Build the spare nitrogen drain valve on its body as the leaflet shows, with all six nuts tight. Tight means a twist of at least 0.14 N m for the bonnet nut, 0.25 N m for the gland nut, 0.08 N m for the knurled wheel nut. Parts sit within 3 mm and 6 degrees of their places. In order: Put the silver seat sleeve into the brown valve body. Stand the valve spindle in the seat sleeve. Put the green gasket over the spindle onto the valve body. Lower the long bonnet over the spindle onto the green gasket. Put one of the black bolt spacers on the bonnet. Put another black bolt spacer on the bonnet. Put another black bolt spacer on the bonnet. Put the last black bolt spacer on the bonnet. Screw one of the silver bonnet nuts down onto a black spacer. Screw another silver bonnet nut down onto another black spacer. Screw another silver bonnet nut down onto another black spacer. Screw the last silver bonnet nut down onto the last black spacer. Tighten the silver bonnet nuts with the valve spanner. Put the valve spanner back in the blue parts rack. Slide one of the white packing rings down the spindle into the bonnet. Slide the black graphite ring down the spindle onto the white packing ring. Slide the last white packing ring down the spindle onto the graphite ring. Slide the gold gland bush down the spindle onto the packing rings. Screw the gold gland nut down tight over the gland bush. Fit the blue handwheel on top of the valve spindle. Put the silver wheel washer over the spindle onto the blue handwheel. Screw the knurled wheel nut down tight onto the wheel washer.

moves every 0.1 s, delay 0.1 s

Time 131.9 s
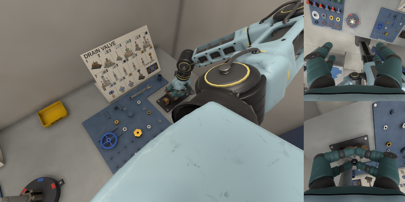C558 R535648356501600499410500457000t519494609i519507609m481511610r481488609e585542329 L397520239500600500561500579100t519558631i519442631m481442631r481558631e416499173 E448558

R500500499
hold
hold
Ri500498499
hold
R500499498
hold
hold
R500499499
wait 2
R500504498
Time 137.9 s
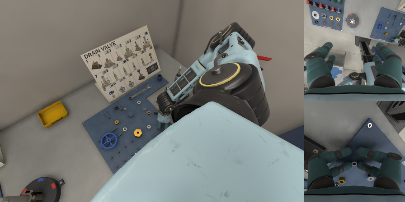C558 R517682331500600500483500401006t519489609i519511609m481512609r481489609e561566344 L397520239500600500561500579100t519558631i519442631m481442631r481558631e417499173 E448558

Rt500505500i500495500m500501500r500499500
Rt500505500i500495500m500501500r500499500
Rt500500499i500499499m500498499r500502499
Rt500500499i500499498m500497499r500503499
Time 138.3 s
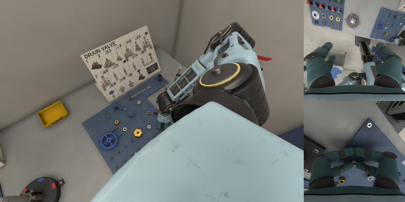C558 R517682331500600500483500401000t519493609i519507610m481511609r481489609e561566344 L397520239500600500561500579100t519558631i519442631m481442631r481558631e417499173 E448558

R501500499t500500498
Ri500498497m500496498r500504498
Rt500501499i500498499m500497499r500503499
hold
R501499499
R501491499i500499499
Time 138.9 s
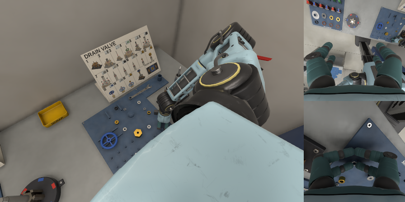C558 R517681331500600500483500401000t519493608i519507608m481510609r481490609e561566344 L397520239500600500561500579100t519558631i519442631m481442631r481558631e417499173 E448558

R501481500
R503467502500504500500
R505456504500511500500
R509445510500524500500
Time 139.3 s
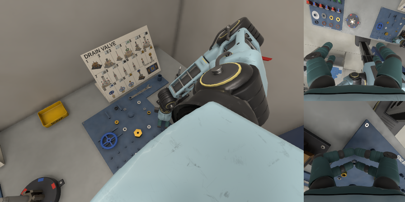C558 R518671332500600500478500402000t519493608i519507608m481510609r481490609e567559342 L397520239500600500561500579100t519558631i519442631m481442631r481558631e417499173 E448558

R513439516500536500500
R517438523500545500500
R521443528500549500500e536467468
R523454531500545500500e530475469
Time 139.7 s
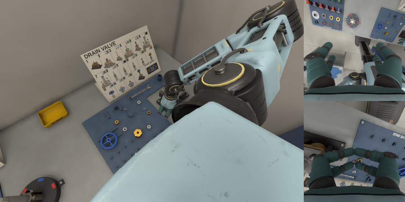C558 R523650339500600501435501424000t519493608i519507608m481510609r481490609e580545334 L397520239500600500561500579100t519558631i519442631m481442631r481558631e416499173 E448558

R524467532500539500500e522485474
R523482531499531500500
R521494530500525500500
R517506524500517500500
